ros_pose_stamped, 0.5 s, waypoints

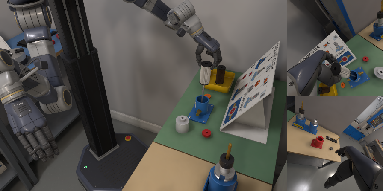R 443 -392 329, 0 0 -100, 100 0 0, 96, tips 15 -12 123, 21 106 124, 4 106 125, -13 107 122, -28 104 102. L 470 291 272, 0 0 -100, -93 -36 0, 35, tips 14 -20 124, 24 -71 125, 6 -69 125, -10 -42 56, -22 -42 51. Base. Camera 992 -455 838, -62 47 -63, 65 76 -7
right_pose: {position: {x: 0.4430, y: -0.3923, z: 0.3294}, orientation: {x: -0.707, y: -0.707, z: 0.000, w: 0.001}}
right_gripper: {position: 0.0960}
right_thumb: {thumb_x: 0.0150, thumb_y: -0.0119, thumb_z: 0.1231}
right_index: {index_x: 0.0211, index_y: 0.1056, index_z: 0.1242}
right_middle: {middle_x: 0.0040, middle_y: 0.1062, middle_z: 0.1253}
right_ring: {ring_x: -0.0125, ring_y: 0.1067, ring_z: 0.1216}
right_little: {little_x: -0.0281, little_y: 0.1044, little_z: 0.1022}
left_pose: {position: {x: 0.4701, y: 0.2912, z: 0.2717}, orientation: {x: 0.826, y: -0.564, z: -0.002, w: 0.000}}
left_gripper: {position: 0.0348}
left_thumb: {thumb_x: 0.0144, thumb_y: -0.0201, thumb_z: 0.1242}
left_index: {index_x: 0.0237, index_y: -0.0705, index_z: 0.1254}
left_middle: {middle_x: 0.0062, middle_y: -0.0692, middle_z: 0.1253}
left_ring: {ring_x: -0.0097, ring_y: -0.0423, ring_z: 0.0562}
left_little: {little_x: -0.0221, little_y: -0.0416, little_z: 0.0507}
base: {forward: 0.0000, left: 0.0000, turn_left: 0.000}

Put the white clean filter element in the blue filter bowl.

right_pose: {position: {x: 0.4429, y: -0.3924, z: 0.3295}, orientation: {x: -0.707, y: -0.707, z: 0.000, w: 0.002}}
left_pose: {position: {x: 0.4644, y: 0.2879, z: 0.2645}, orientation: {x: 0.826, y: -0.564, z: -0.002, w: 0.001}}
left_gripper: {position: 0.0200}
left_thumb: {thumb_x: 0.0161, thumb_y: -0.0422, thumb_z: 0.1191}
left_index: {index_x: 0.0221, index_y: -0.0580, index_z: 0.1224}
left_middle: {middle_x: 0.0059, middle_y: -0.0588, middle_z: 0.1218}
left_ring: {ring_x: -0.0098, ring_y: -0.0424, ring_z: 0.0561}
left_little: {little_x: -0.0218, little_y: -0.0416, little_z: 0.0506}
base: {forward: 0.0000, left: -0.0001, turn_left: 0.000}
